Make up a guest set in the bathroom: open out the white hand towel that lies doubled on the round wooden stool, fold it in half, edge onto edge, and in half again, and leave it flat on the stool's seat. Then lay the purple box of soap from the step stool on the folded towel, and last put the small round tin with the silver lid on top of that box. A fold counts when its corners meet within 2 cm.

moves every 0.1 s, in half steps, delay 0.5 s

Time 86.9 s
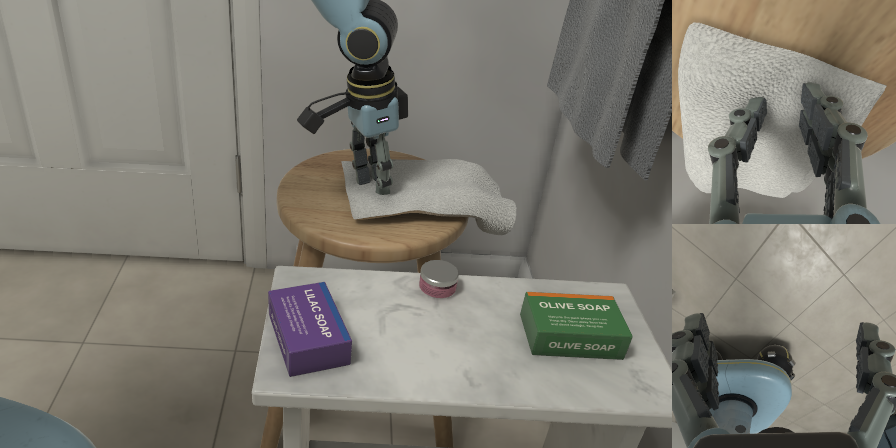C534 R435587190499600501427500432104e382522248 L517621454512599507462498593030e463503446

L440512500
L458512500
hold
hold
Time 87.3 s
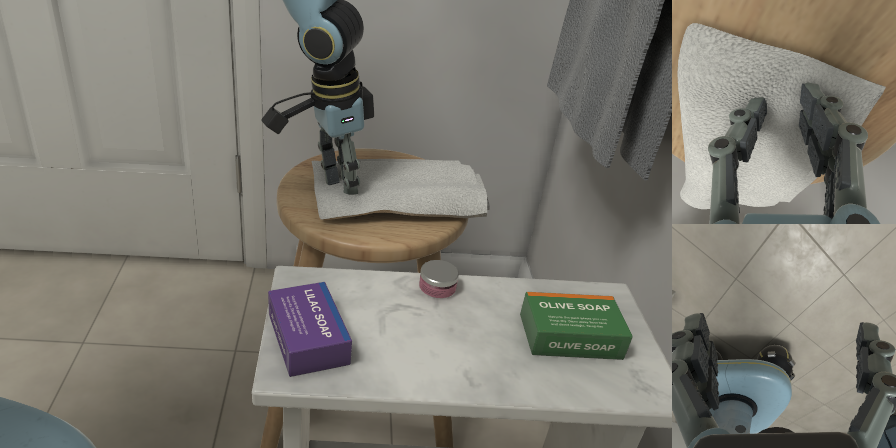C534 R435587190499600501427500432104e382522248 L506621453512599507463498593029e460497451

hold
L510490505498502504540
L521476510497504508540
L542474517495508510540
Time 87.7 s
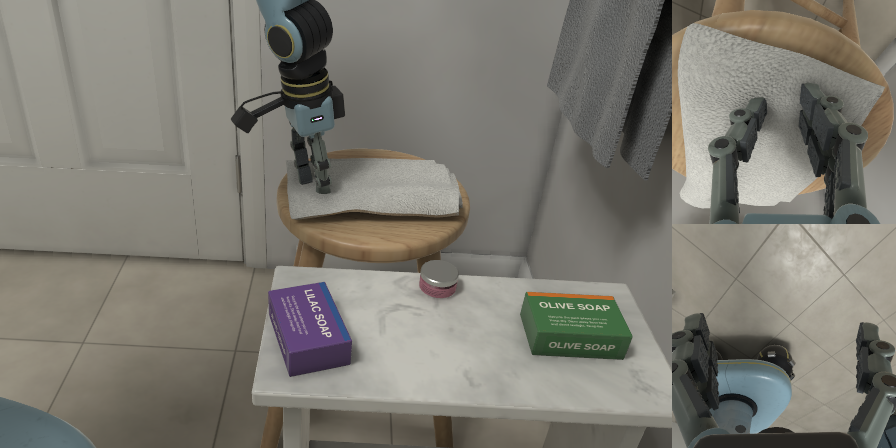C534 R435587190499600501427500432104e382522248 L497621453512599507462498593029e457493453

L560474522495510512540
L573476528495512512536
R500502500 L579482531495512510500
L583486535497510506500
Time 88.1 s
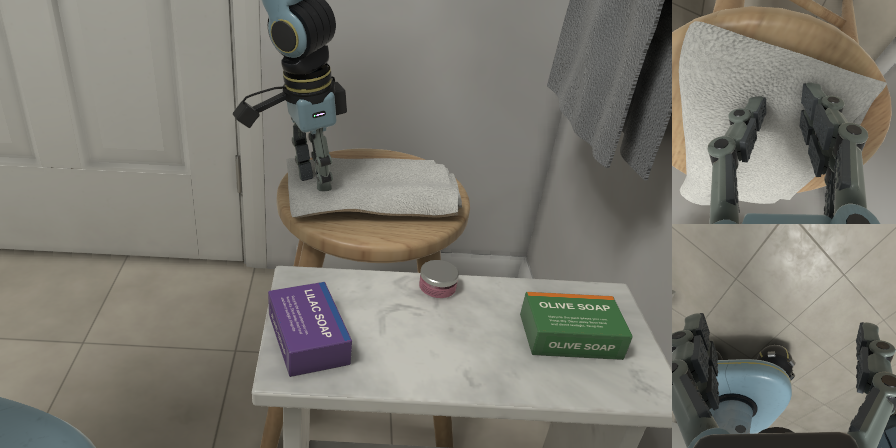C534 R435587190499600501427500432104e382522248 L498619454511599506464498593035e459491453

L579488537500510504500
L559492528500508502500
L540496520
L532498518502504500500
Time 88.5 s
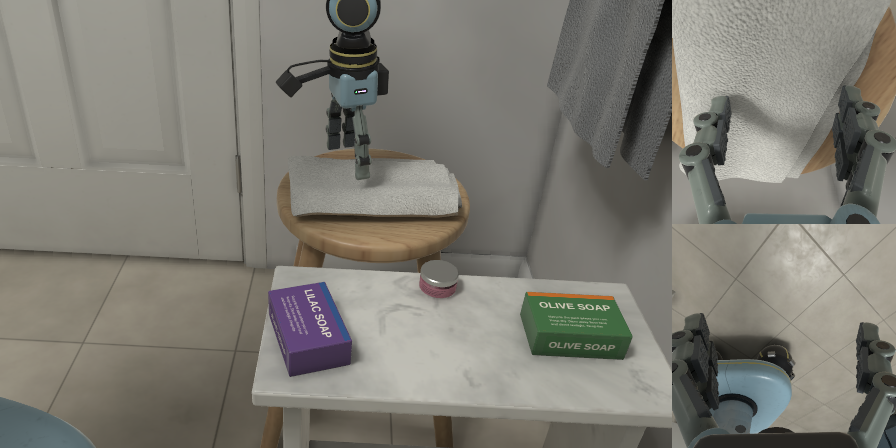C534 R435587190499600501427500432104e382522248 L512613459503600502470499596088e466489450

L536496520
L534498520502502500500
L519502510
L504504502502502502500
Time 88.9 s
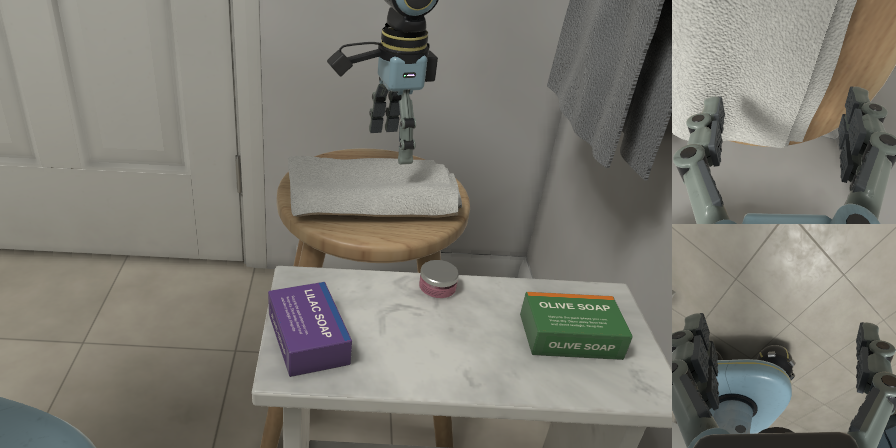C534 R435587190499600501427500432104e382522248 L526610465499600499476501597090e470501443

hold
hold
hold
hold
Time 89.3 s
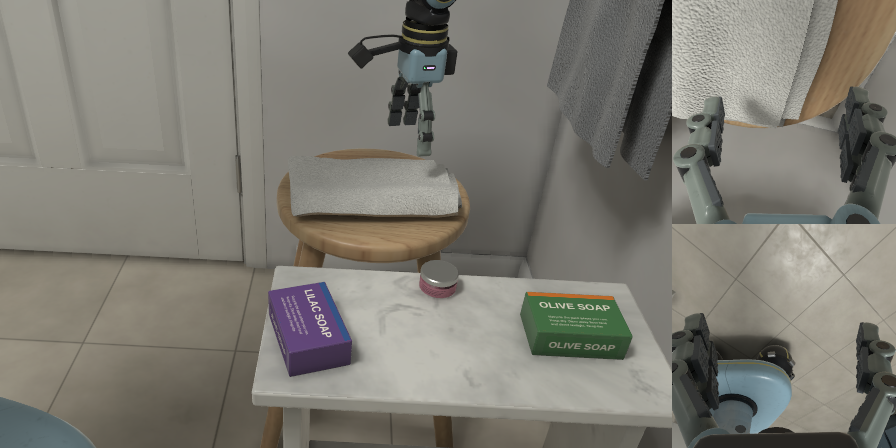C534 R435587190499600501427500432104e382522248 L532609468499600498478501598090e477509432

L500500504500514500460
L497498508502528502500
L495498510502534502500
L495498510502534502500
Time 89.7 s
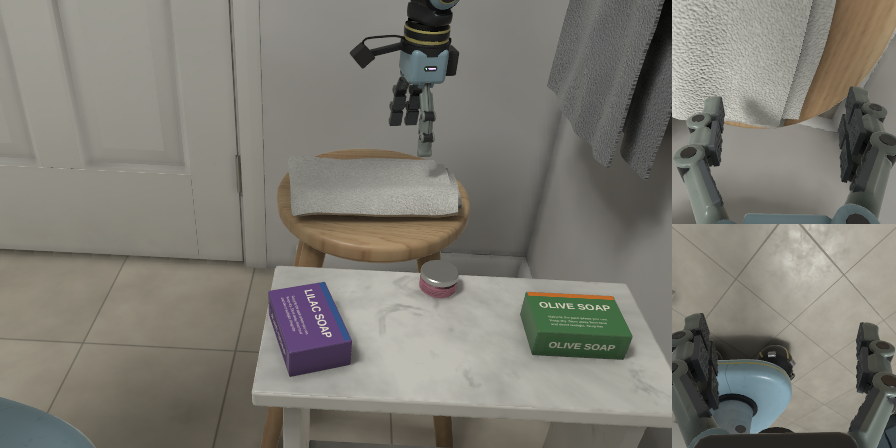C534 R435587190499600501427500432104e382522248 L532610468498600499479500598090e479510428

L495498512502534502500
L495498510502534504500
L495498510502534504500
L495498510502536502500
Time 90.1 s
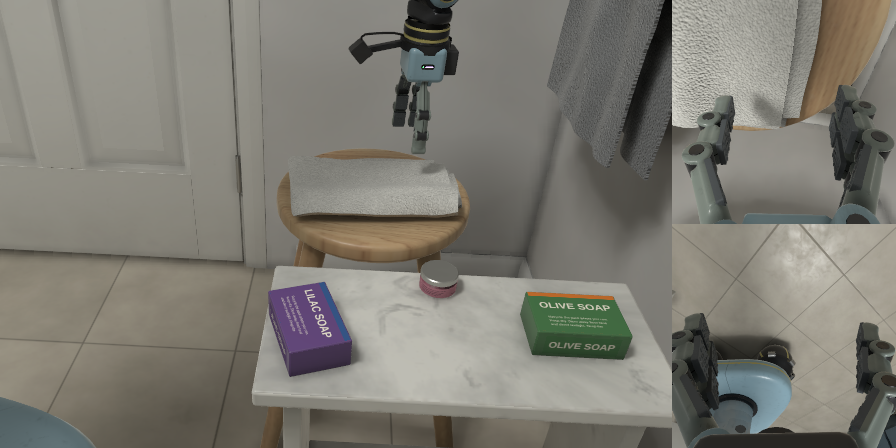C534 R435587190499600501427500432104e382522248 L532609469497600500492499600071e479510429

L495498512502536502500
L495498510502534504500
L497498508502534502500
L495498510502534502500
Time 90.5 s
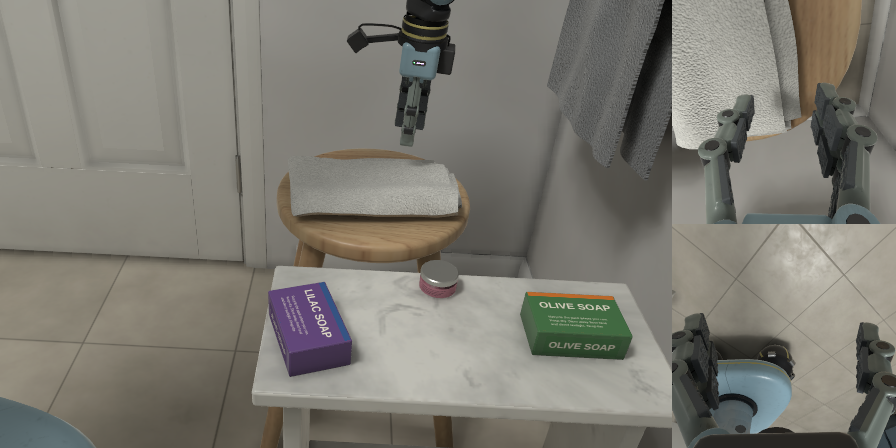C534 R435587190499600501427500432104e382522248 L530608471495600502518499598049e478509430

L493500511502534502500
L493502509504534502500
L493504511506534503500
L491504511504534502500
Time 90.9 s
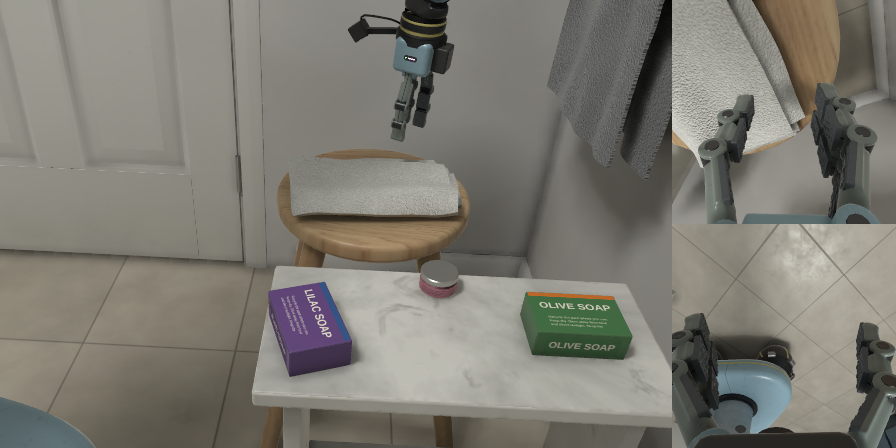C534 R435587190499600501427500432104e382522248 L529607473494600505543498590049e477508432

L493504509504534502500
L493504509504534502500
L493504511504534502500
L493504511504534502500
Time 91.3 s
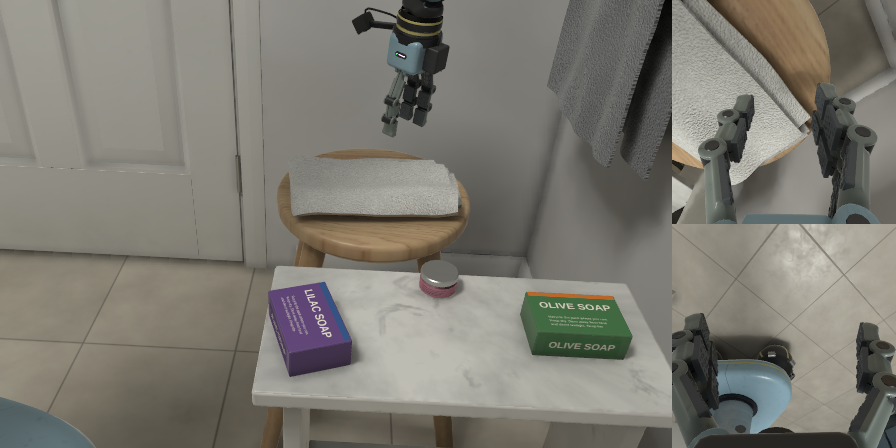C534 R435587190499600501427500432104e382522248 L528607475494599509565497576049e475506436

L493502511506534501500
L493502509506534501500
L491504509504534502500
L493504509504530502500
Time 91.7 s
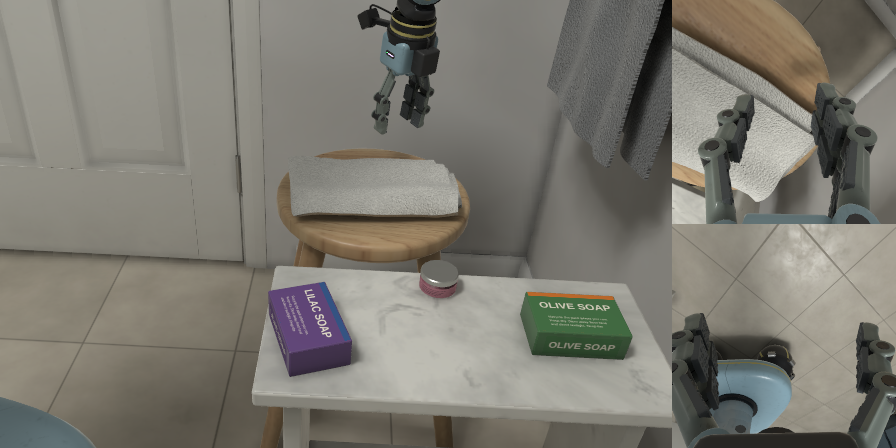C534 R435587190499600501427500432104e382522248 L526607477495599513582496557050e473504439

L497504508502518502500
hold
L500502500500502500500
hold
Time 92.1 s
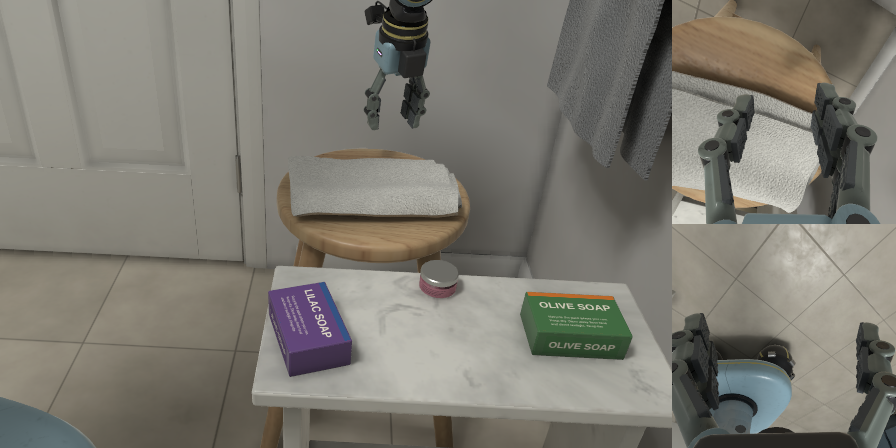C534 R435587190499600501427500432104e382522248 L525607480498598518594495534050e471501442

L500502500
hold
hold
R498508500 L500508502
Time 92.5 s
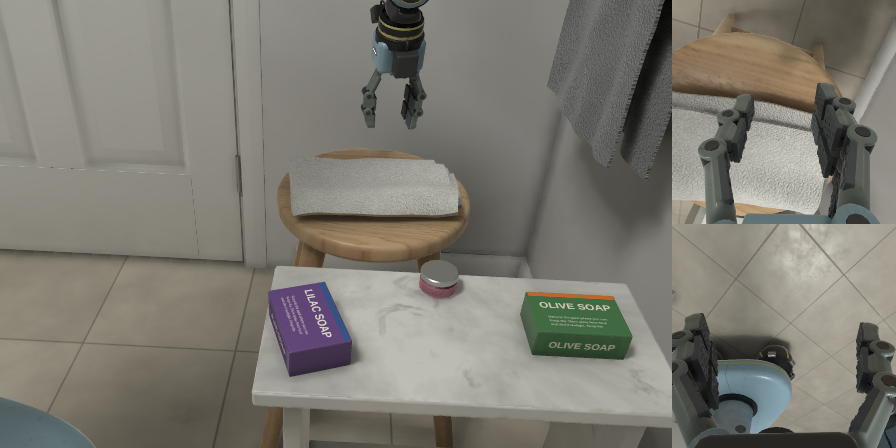C534 R435587190499600501427500432104e382522248 L524607481499598519597497523049e470500443

R498524500e500522500 L498520502e502514500
R498542502e500544500 L498536502e504528500
R500552502e500554500 L500548502e504542496
R500548500500500500500e502550498 L502550500e505546492
R500542498e500550498 L500546500e505540494
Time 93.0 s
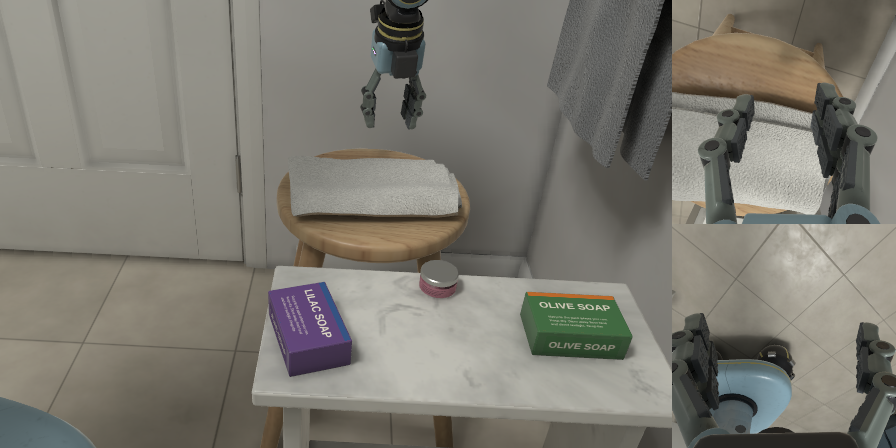C534 R435587190499600501427500432104e382522248 L524607481499598520597496522049e470500443

R500528498e500552500 L502532498e508520505
R502510498e500534500 Le503502508
L502504498
R500498500
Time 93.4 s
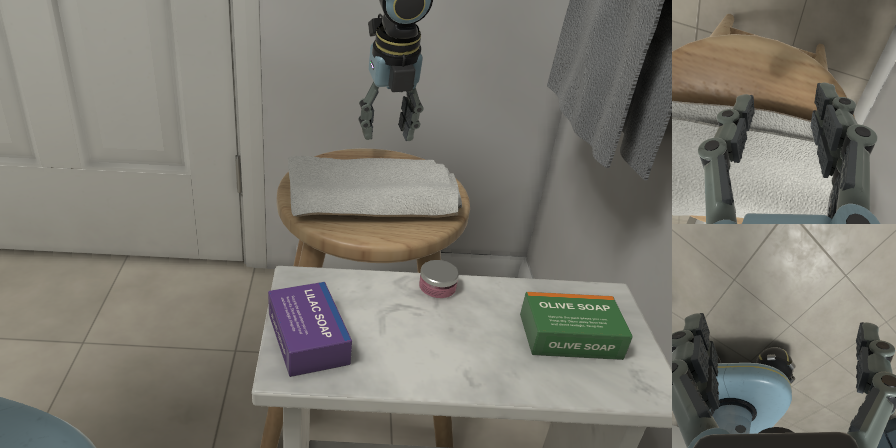C534 R435595190499600501427500432104e382529248 L524614481499598520597496522049e470507442

hold
hold
L500512502
L500522502
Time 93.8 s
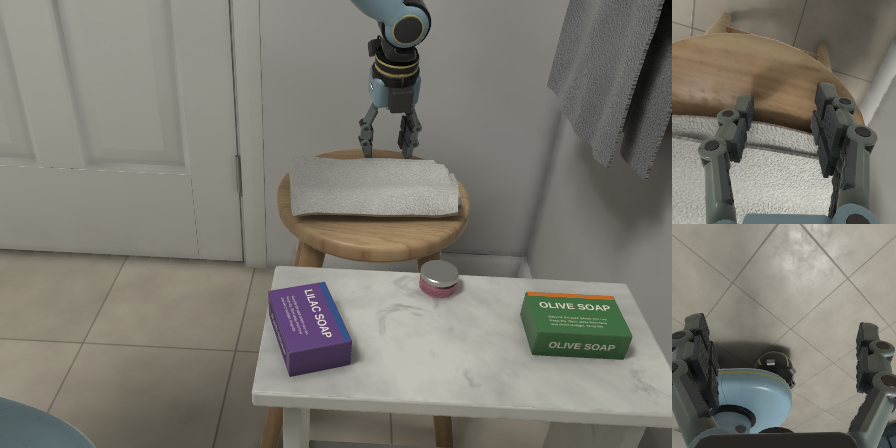C534 R435600190499600501427500432104e382539248 L524621481499598520597496522050e471512442

L502522498
L509512493
L513506491
L515504490
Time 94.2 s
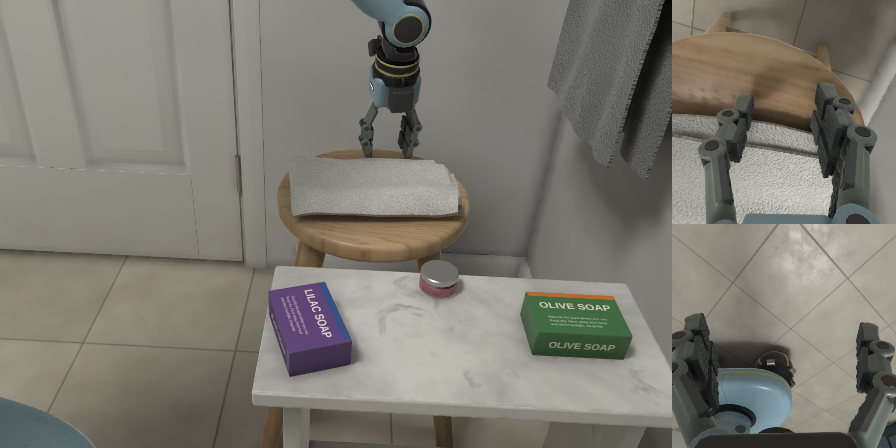C534 R435600190499600501427500432104e382539248 L524620481499598520597496522050e471512442

L517504488
L518504486
L516504486
R500502500 L516504486
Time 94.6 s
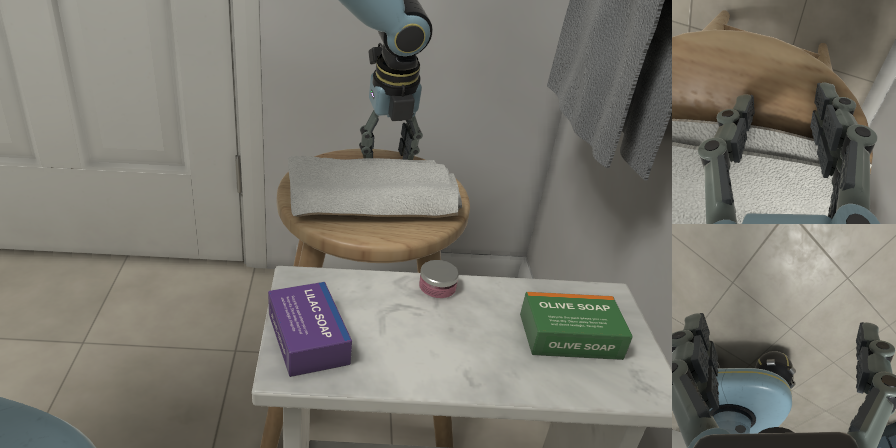C534 R435600190499600501427500432104e382539248 L525624480499598519597496522049e471517439

L518504486
L517504488
L511504491
hold
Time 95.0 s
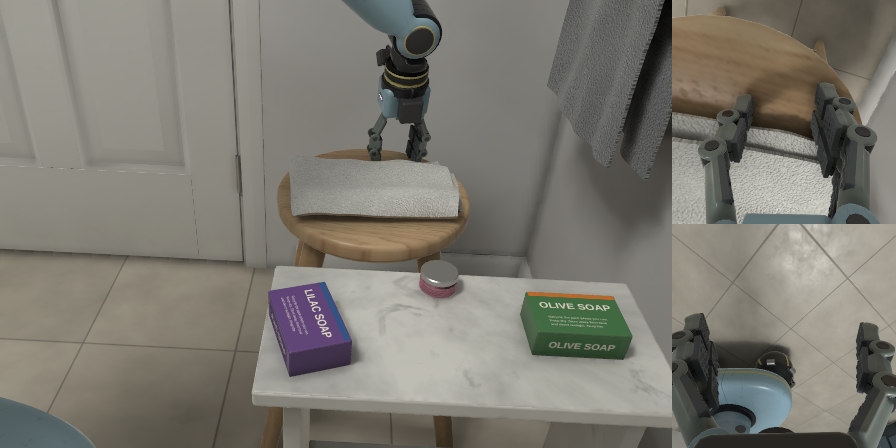C534 R435600190499600501427500432104e382539248 L528624478499598520597496522049e473519437

R500502500
hold
hold
hold
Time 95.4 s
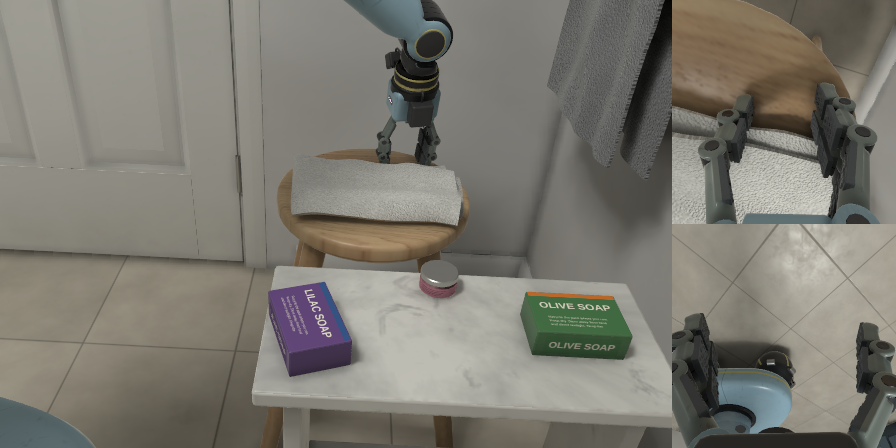C534 R435600190499600501427500432104e382539248 L531624475499598520597496522049e475521435

L499498508
L499492514
L501480514
L499474506
L498482502
hold
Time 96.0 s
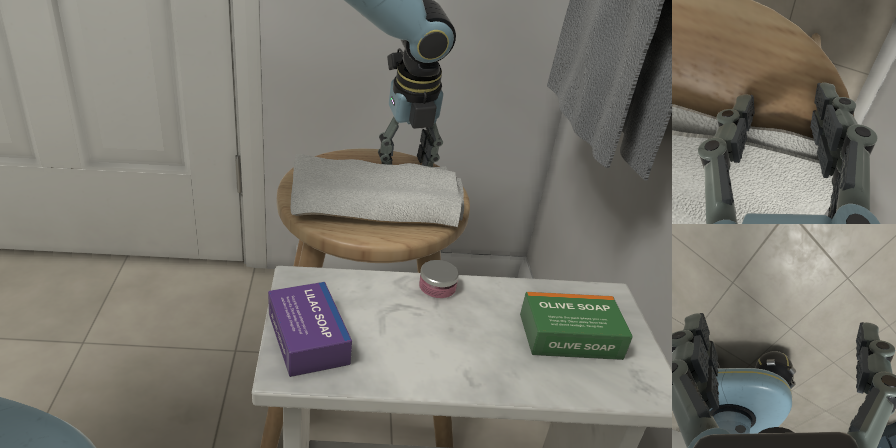C534 R435600190499600501427500432104e382539248 L531624475499598519597496522049e475521434

hold
R500500500
R500488498e498488502 L502492500e500490500
R500470498498500498500e500466500 L502476498e498474502
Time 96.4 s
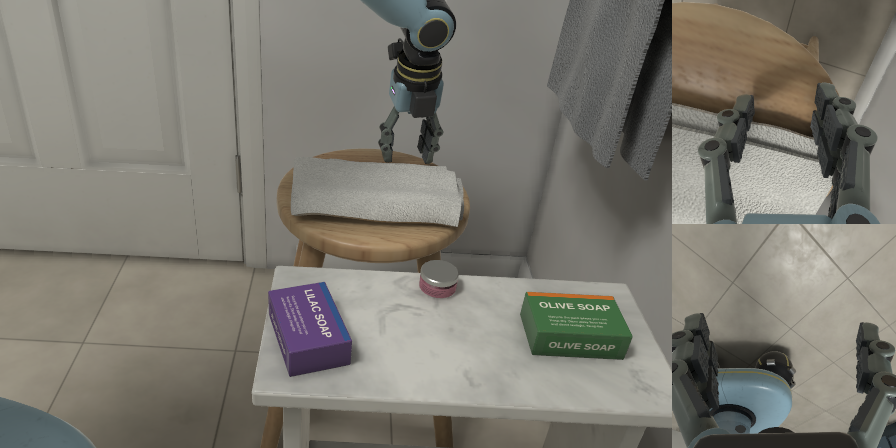C534 R435600190499600501427500432104e382539248 L531620477499598520597496522050e475516438

R500456498e500448500 L502460498e498458504
R500456500500500500500e500442500 L500456500e495452506
R500466502e502446500 L498462502e496458504
R500478502e500458500 L498474504e498472502
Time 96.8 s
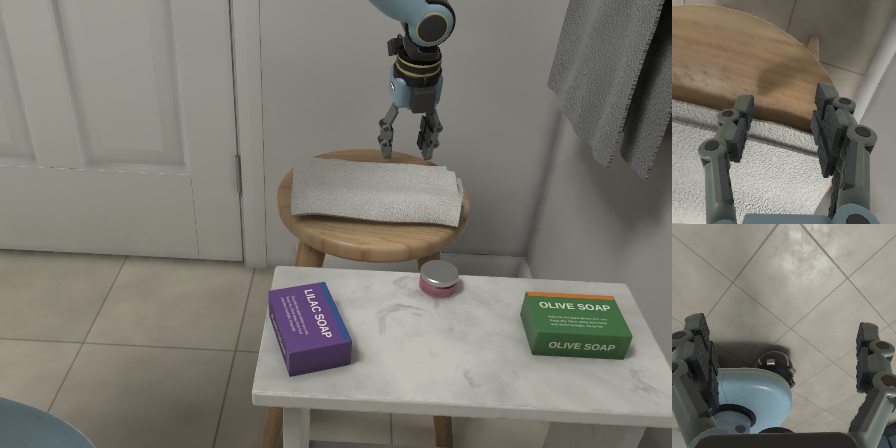C534 R435600190499600501427500432104e382539248 L531619477499598519597496522050e474515438

R498494502
hold
hold
R500500498500500500500
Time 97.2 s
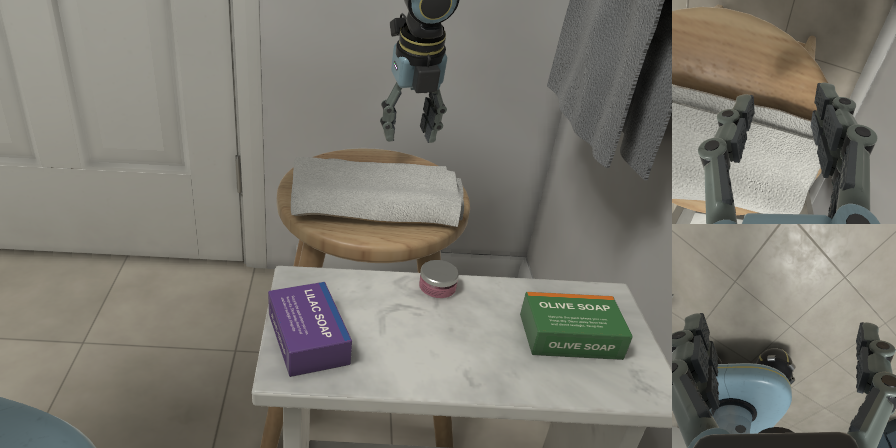C534 R435590190499600501427500432104e382530248 L532610477499598519597496522049e474508439

hold
L499502492500502500486
R500500500 L489502467500508500500
L478502441498516500500
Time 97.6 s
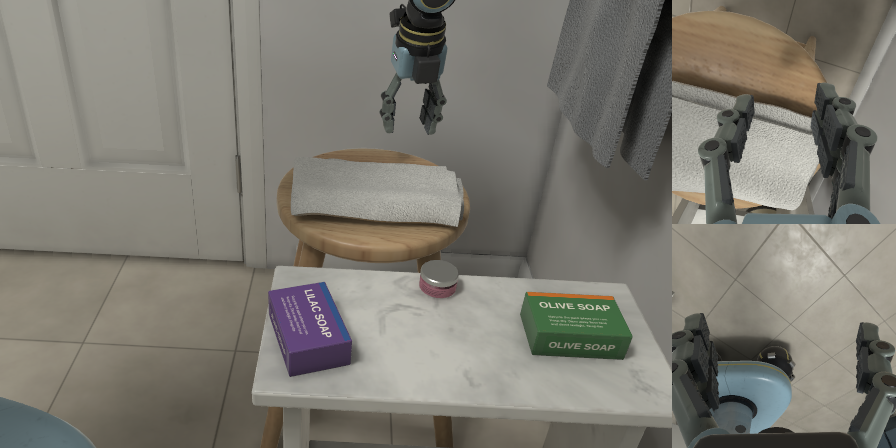C534 R435589190499600501427500432104e382525248 L531608477499598519597497522050e473505439

L471502429496518500500
L469504428496518502500
L469506430498516502500
L471508433498516502500
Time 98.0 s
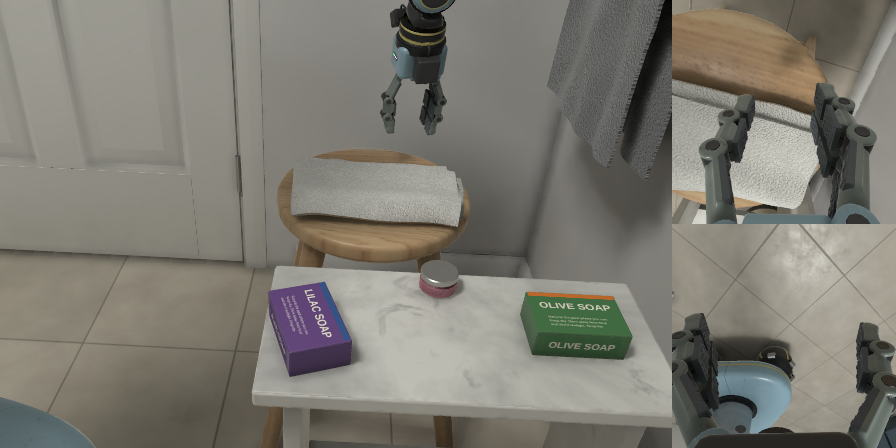C534 R435589190499600501427500432104e382524248 L531608476500598520598496521044e473504439

L471510435496514502500
L470510439496514502500
L470510439496514502500
L476510445498512502500
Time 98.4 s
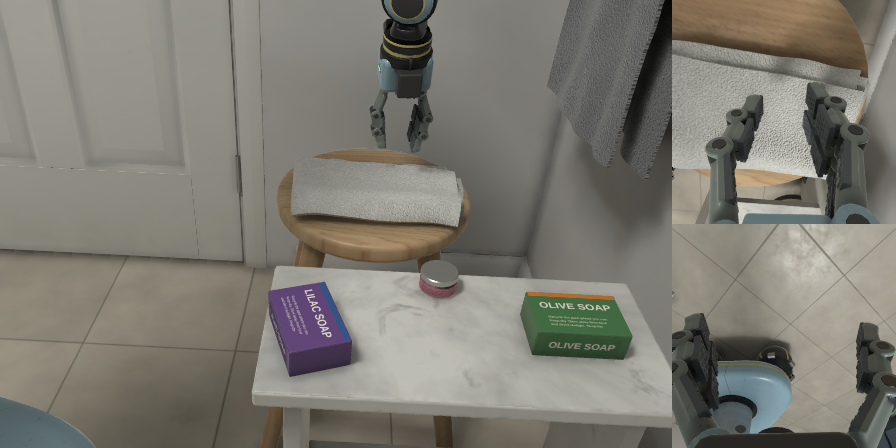C534 R435589190499600501427500432104e382524248 L525608461502598518600496508036e473492445

L487508468
hold
hold
hold
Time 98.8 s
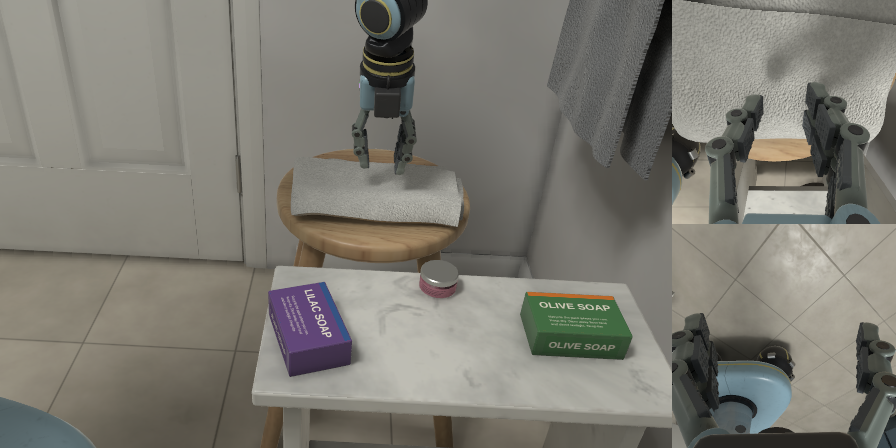C534 R435588190499600501427500432104e382524248 L519609448504599517600497497035e476485445

R500510500e500508500 L500510502e506500497
R498526502e500526500 L498524502e509512495
R498540502e500542500 L498536502e513522491
R500536500e500544500 L500538500e515522490
